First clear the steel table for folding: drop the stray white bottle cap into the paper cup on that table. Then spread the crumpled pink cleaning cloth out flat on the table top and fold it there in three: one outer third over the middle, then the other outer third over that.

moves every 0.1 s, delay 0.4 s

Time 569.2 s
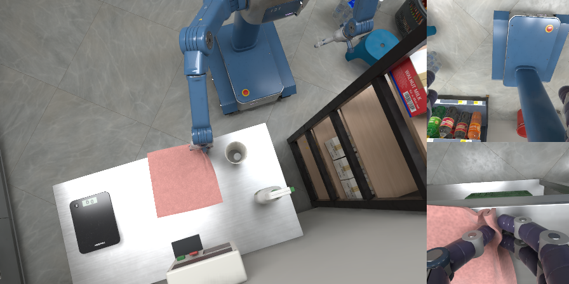C580 R486844305496600498596504528002t500487646i512506648m488506648e483750384 L632840425493597523404500471126t500575645i512426647m488426647e621715458

R498501504t500527485i500479488m500480488
R498501504
hold
hold
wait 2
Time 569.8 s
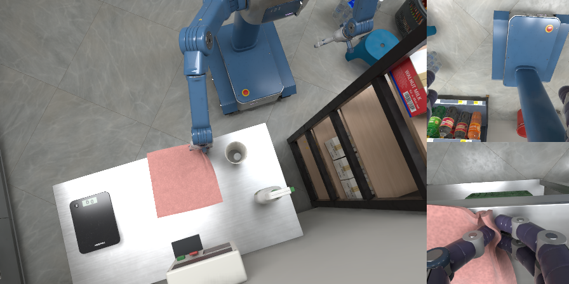C580 R486844305496600498596504528000t500489645i512505647m488504646e483750384 L632840424493597523404500471126t500575645i512426647m488426647e621715458

Rm500481489
R497493503
R494481503499501499500
R490471503498501498500
R484465503499501498500
R477468502500500498500
R469478500501500499500
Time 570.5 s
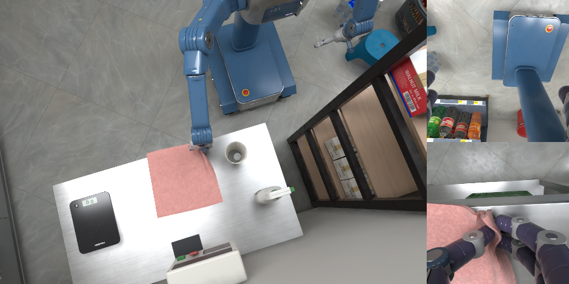C580 R485841305497600498596504528000t500489645i512504647m488504646e482749385 L632840424493597523404500471126t500575645i512426647m488426647e621715458

R463489498
R460500498502501500500
R464508500
R470514502501501501500
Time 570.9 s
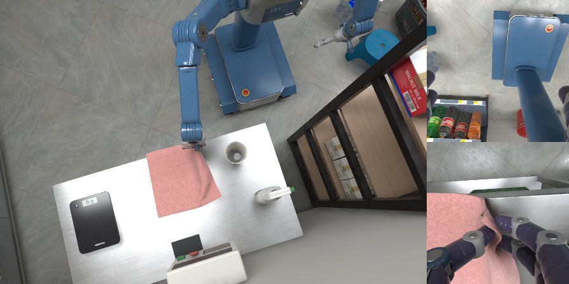C580 R476828304500600497596501528000t500489645i512504647m488504646e477748388 L632840425493597523404500471126t500575645i512426647m488426647e622715458

R477517503501501501500
R483517504
R489513505
R494506506
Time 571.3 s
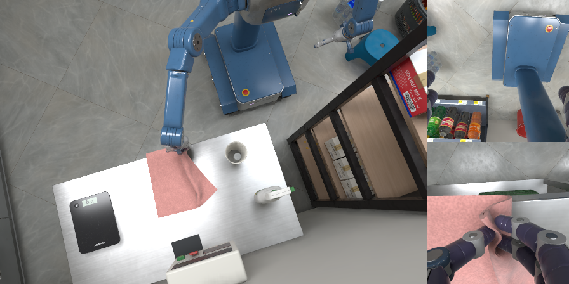C580 R461831301501600500596499528000t500489645i512504647m488504646e473756384 L632840424493597523404500471126t500575645i512426647m488426647e622715458

hold
hold
hold
hold
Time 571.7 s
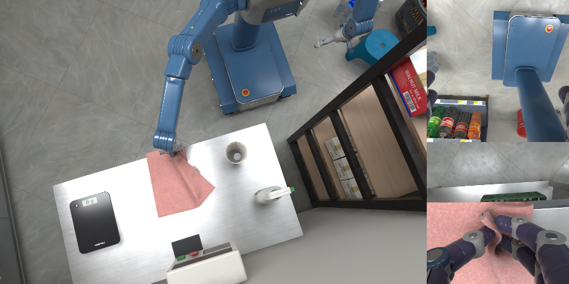C580 R456837300500600500596499528000t500489645i512504647m488504646e473762382 L632840424493597523404500471126t500575645i512426647m488426647e621715458

hold
hold
hold
hold
R507501508
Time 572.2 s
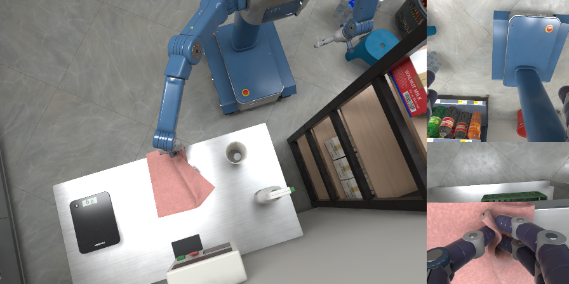C580 R456837300500600500596500528000t500489645i512504647m488504646e473761382 L632840424493597523404500471126t500575645i512426647m488426647e621715458

R513503509
R509501509
hold
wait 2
R499499506501501500500
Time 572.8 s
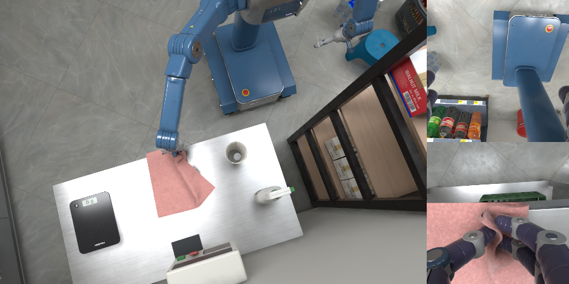C580 R460838301500600500596500528000t500489645i512504647m488504646e473759383 L632840424493597523404500471126t500575645i512426647m488426647e621715458

Rt500524487i500481489m500482490
Rt500512493i500493494m500494495
Rt500493499i500512499m500513499
Rt500482501i500522500m500523500
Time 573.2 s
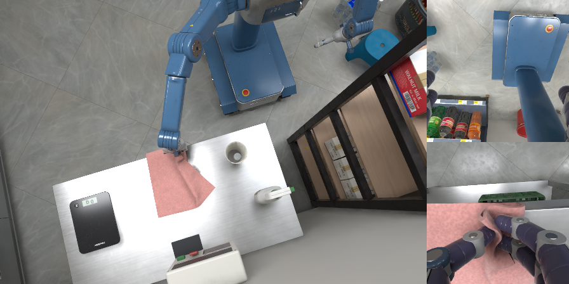C580 R460838301500600500596500528000t500489645i512504647m488504646e473760382 L632840424493597523404500471126t500575645i512426647m488426647e621715458

Rt500480502i500523501m500524501
Rt500486501i500516501m500516501
Rt500495500i500506500m500506500
hold
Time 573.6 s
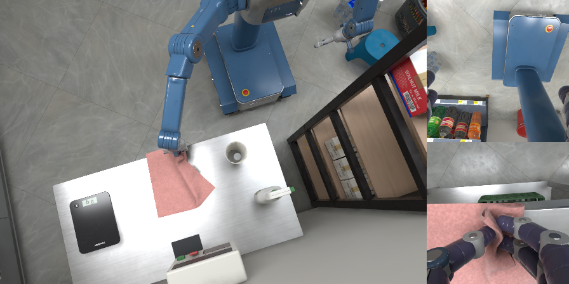C580 R460838301500600501596499528006t500487643i512510645m488510645e473760382 L632840424493597523404500471126t500575645i512426647m488426647e621715458

Rt500501500m500499500
hold
hold
hold
